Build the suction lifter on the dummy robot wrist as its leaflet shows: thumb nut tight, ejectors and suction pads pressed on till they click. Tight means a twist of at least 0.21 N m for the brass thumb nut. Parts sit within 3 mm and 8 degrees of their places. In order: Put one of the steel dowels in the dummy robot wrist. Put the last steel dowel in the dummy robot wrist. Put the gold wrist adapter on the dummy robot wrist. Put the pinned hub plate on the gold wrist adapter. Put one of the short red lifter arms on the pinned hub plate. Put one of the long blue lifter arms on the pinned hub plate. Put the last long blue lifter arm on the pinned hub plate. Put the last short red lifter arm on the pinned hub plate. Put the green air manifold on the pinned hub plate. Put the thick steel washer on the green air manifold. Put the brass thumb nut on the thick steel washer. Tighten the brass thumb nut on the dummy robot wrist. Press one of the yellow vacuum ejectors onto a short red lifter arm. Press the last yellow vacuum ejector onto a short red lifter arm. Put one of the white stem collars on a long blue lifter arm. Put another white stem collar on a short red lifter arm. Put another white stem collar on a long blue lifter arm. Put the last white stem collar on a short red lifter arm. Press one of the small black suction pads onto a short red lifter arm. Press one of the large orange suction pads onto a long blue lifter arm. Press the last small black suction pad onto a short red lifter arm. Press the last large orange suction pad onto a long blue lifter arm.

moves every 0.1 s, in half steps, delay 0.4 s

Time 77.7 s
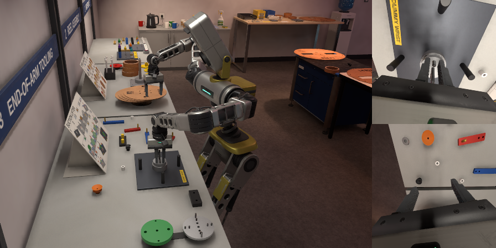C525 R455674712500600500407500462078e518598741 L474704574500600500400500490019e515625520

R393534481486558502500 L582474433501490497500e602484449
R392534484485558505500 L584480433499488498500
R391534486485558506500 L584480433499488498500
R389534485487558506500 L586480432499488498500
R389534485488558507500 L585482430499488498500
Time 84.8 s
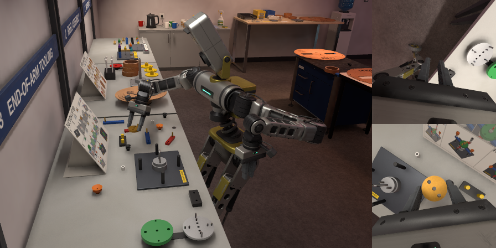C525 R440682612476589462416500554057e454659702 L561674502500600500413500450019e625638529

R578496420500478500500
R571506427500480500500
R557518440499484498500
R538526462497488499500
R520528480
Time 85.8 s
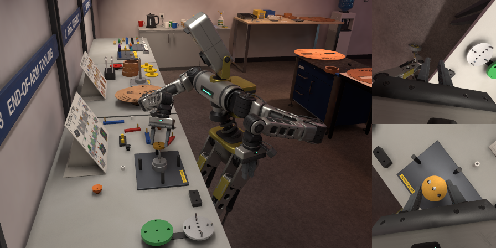C525 R473685578489589456403500525057e451665662 L561674502500600500413500450019e625638529

R500502500
R500504500
R500506500
R501508502
R501510502
R500510500
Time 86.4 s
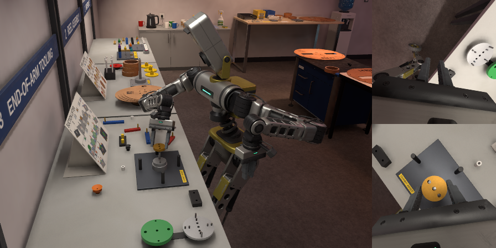C525 R473687578489589456403500525057e452666662 L561674502500600500413500450019e625638529

R498510501
R498510501
R500510500
R500510500
R500510500
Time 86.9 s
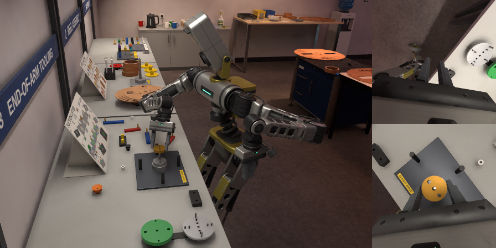C525 R473690578489589456403500525057e452667664 L561674502500600500413500450019e625638529

R500510500
R500510500
R500510500
R500510500
R500510500
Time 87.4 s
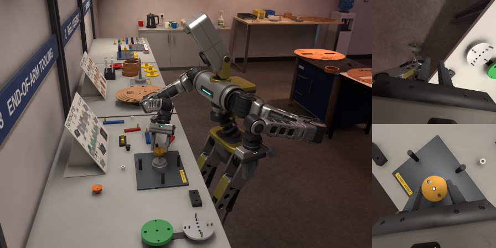C525 R473692578489589456403500525057e453668664 L561674502500600500413500450019e625638529

R500510500
R500510500
R500510500
R500510500
R500510500
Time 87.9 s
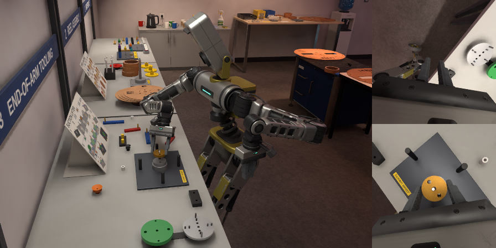C525 R473695578489589456403500525057e453670665 L561674502500600500413500450019e625638529

R500510500
R500510500
R500510500
R500510500
R500510500
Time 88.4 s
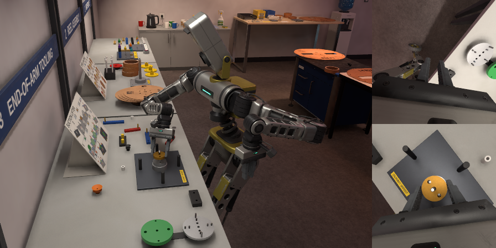C525 R473698578489589456403500525057e454671666 L561674502500600500413500450019e625638529

R500510500
R500512500
R501512502
R501510502
R500506500
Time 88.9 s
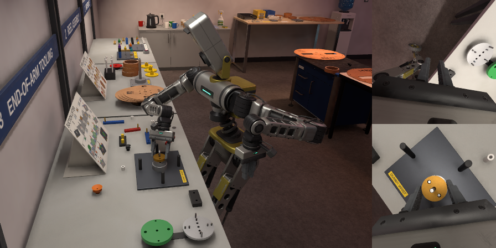C525 R473701578489589456403500525057e455672667 L561674502500600500413500450019e625638529

hold
hold
R500502500500500500513 L500500500500500500540
L500500500500500500540
L500500500500500500540
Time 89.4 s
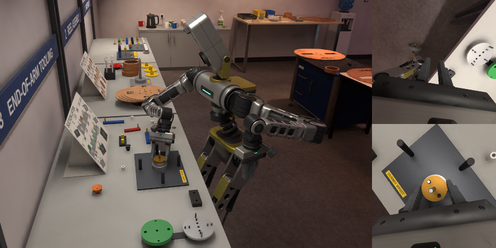C525 R473703578489589456403500525057e455673668 L561674502500600500413500450019e625638529

L500500500500500500540
L500500500500500500530
hold
hold
hold
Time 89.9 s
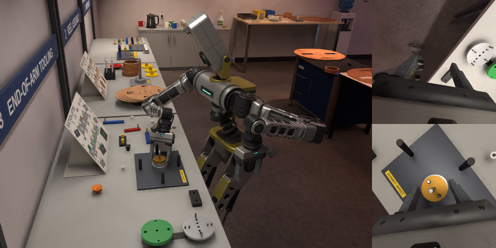C525 R473704578489589456403500525070e455673668 L561674502500600500413500450100e625638529

R500492500 L493502494500494500500
R501474502 L479508487500484500500e491478484
R494460520502500499500 L460520474500470500500e477470468
R481456552506500499500 L440530463500454500500e459478450
R472460580508500499500 L425534454500442500500e440488439
R468470592508500499500 L419536450500436500500
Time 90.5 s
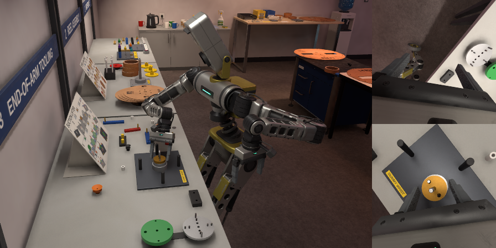C525 R473702578489589456403500525070e455673668 L560674502500600500415500447110e625638529

R467478600508500499500 L417538449498436501500
R468482601510500498500 L416538447498436501500
R467486604509500496500 L418538448498436501500
R467486604509500496500 L418538448498436501500
R469484603512500497500 L427536453498442501500
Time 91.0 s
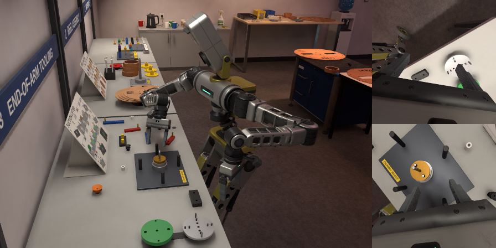C525 R467692596489591461403499525070e451667679 L541683490500600501450500413110e611632515

R473484603512500497500 L439534461498452501500
R476484604510500498500 L458528473498466501500
R479484605510500498500 L476522484498480501500
R481484607512500497500 L490514491498490501500
R486484607512500497500 L496506495
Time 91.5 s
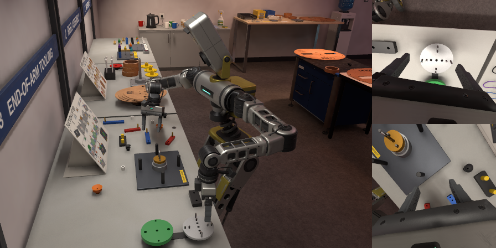C525 R458688624492595469403500525070e455657708 L520693477501600500505500400110e589632503

R487484606512500497500
R490484607512500497500
R495482607512500497500
R497482608512500497500
R500484609512500497500e595432522
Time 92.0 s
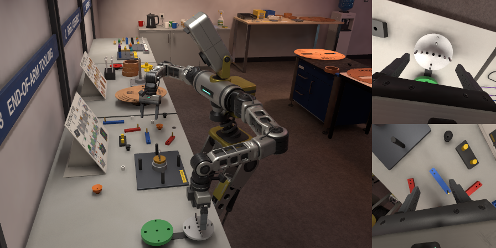C525 R454683653494597478403500525070e472638733 L515698474500600499519499402110e581633501

R502484608512500497500
R503482608512500497500
R507482606512500497500
R508486597512500497500
R507488582510500498500
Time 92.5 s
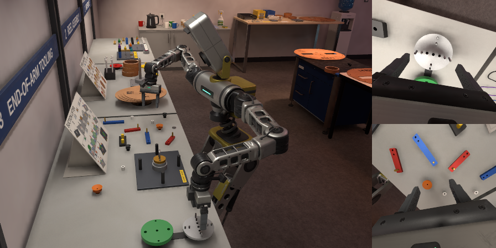C525 R453679683497599489403500525070e498615744 L515698474500600499518499402110e581633501

R505490561508500499500
R502494540
R501496523504500498500
hold
hold
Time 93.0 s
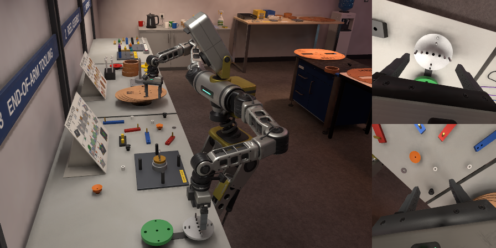C525 R455674710499600498403500525070e518605743 L515698474500600499518499402110e581633501

hold
L499516503503500501500
L499534503
L500544500
L500542500e489500496
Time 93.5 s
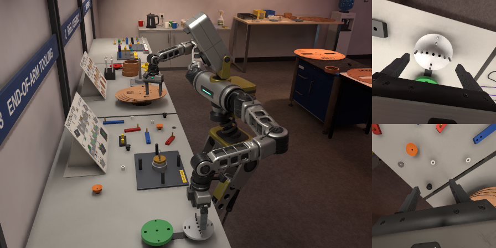C525 R456674713500600500403500525070e519604743 L515698474500600499518499402110e581633501

L500532500
L498520501
hold
L500502500
hold
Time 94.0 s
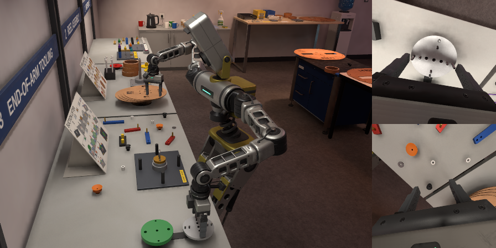C525 R456674713500600500403500525070e519604743 L515707474500600500518500402110e579634501

hold
L500500500500500500460
L500500500500500500460
L500500500500500500460
L500500500500500500490
L500490500500500500490
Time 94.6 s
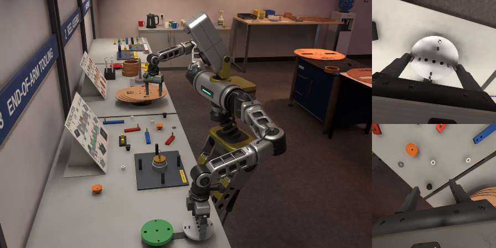C525 R456674713500600500403500525070e519604743 L515709475500600500518500402110e579634501

L500474500500500500490
L491458519
L479450551
L468454577
L463468590
L459478596
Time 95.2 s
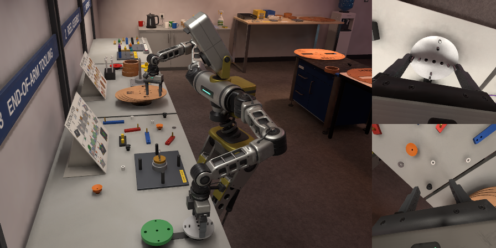C525 R456674712500600500403500525070e519604743 L515706475500600500518500402103e580634501

L458480599
L460482598
L459482596
L459484596e443492494
L458484599e436490498
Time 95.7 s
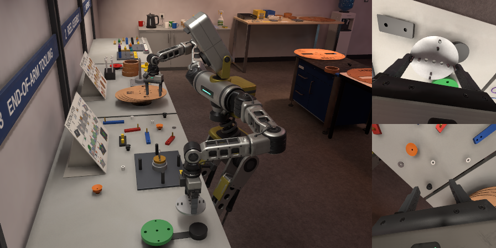C525 R456674713500600500403500525070e519604743 L507696495500600500519500402103e578633501

L458482599e429492503
L460482598e424496505
Re501506502 L460482598e420494511
L460484598e412490519
L459484596
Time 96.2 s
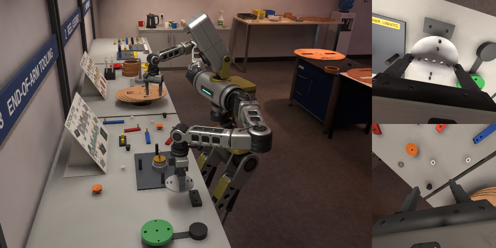C525 R456674713500600500403500525070e519604743 L496692522500600500519500402103e564631500

L459482596
L459484596
L459484596
L464486588
L469490575
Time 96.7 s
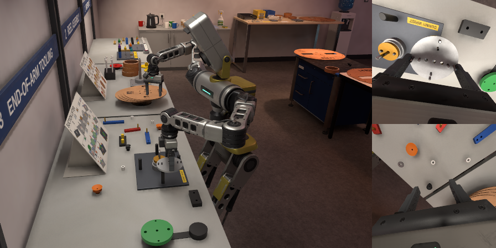C525 R456674713500600500403500525070e519605743 L485687549500600500519500402103e541629504

L477496556
L486502537
L493506518
L496508506
hold
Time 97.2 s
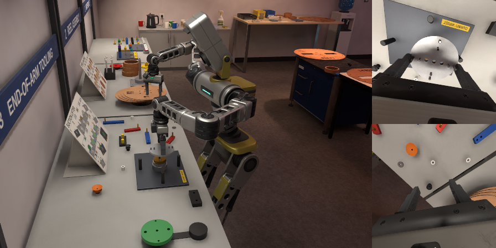C525 R456674713500600500403500525070e519605743 L475684574500600500518500402103e519628517

L502502499
hold
hold
hold
L498500501
